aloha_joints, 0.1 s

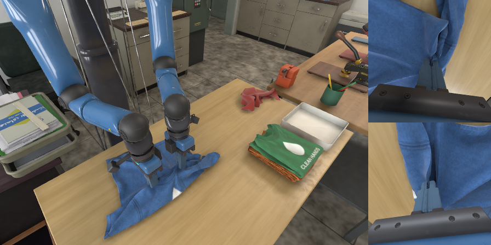R joints -13 10 95 2 -97 -81, 513 -109 64, 13 6 -99, -99 -7 -13, 3. L joints -27 14 89 -2 -95 -59, 508 7 62, 15 -4 -99, 99 9 14, 4. Torso joints 724. Base. Camera 872 -259 650, -59 45 -66, 60 80 0
[-0.468, 0.247, 1.557, -0.030, -1.653, -1.025, 0.05, -0.227, 0.172, 1.665, 0.031, -1.697, -1.413, 0.04, 0.724, 0.000, 0.000, 0.000]

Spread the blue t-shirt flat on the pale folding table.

[-0.468, 0.247, 1.557, -0.030, -1.652, -1.024, 0.34, -0.227, 0.172, 1.664, 0.031, -1.697, -1.413, 0.00, 0.724, 0.000, 0.000, 0.000]
